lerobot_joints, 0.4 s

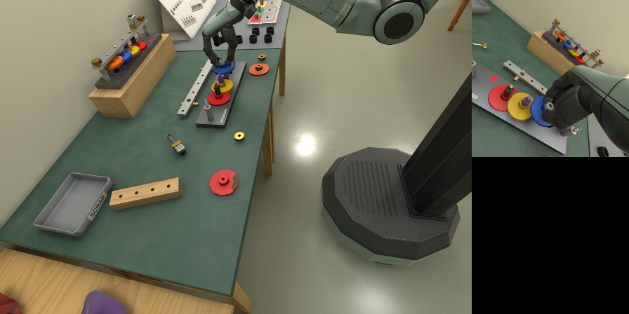R joints 3 17 101 2 -77 -2, 689 -7 915, 6 0 -100, 100 -1 6, 14, tips 19 39 148, 31 72 151, 8 72 150, -13 52 67. Torso joints 678. Base. Camera 448 664 1310, 24 -58 -78, -97 -20 -15
{"j1.pos": 3.1, "j2.pos": 16.7, "j3.pos": 100.8, "j4.pos": 1.6, "j5.pos": -77.3, "j6.pos": -2.0, "grip.pos": 12, "thumb_x.pos": 19.3, "thumb_y.pos": 38.9, "thumb_z.pos": 148.5, "index_x.pos": 30.8, "index_y.pos": 72.2, "index_z.pos": 150.6, "middle_x.pos": 7.8, "middle_y.pos": 71.7, "middle_z.pos": 149.8, "ring_x.pos": -13.4, "ring_y.pos": 52.1, "ring_z.pos": 67.0, "t1.pos": 678.5, "forward.pos": 0.0, "left.pos": 0.0, "turn_left.pos": 0.0}

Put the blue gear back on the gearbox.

{"j1.pos": 3.1, "j2.pos": 16.3, "j3.pos": 100.3, "j4.pos": 1.7, "j5.pos": -76.4, "j6.pos": -2.1, "grip.pos": 1, "thumb_x.pos": 21.2, "thumb_y.pos": 49.7, "thumb_z.pos": 145.5, "index_x.pos": 29.4, "index_y.pos": 65.1, "index_z.pos": 148.5, "middle_x.pos": 8.6, "middle_y.pos": 68.4, "middle_z.pos": 148.4, "ring_x.pos": -13.4, "ring_y.pos": 52.1, "ring_z.pos": 66.9, "t1.pos": 678.5, "forward.pos": 0.1, "left.pos": 0.0, "turn_left.pos": 0.0}
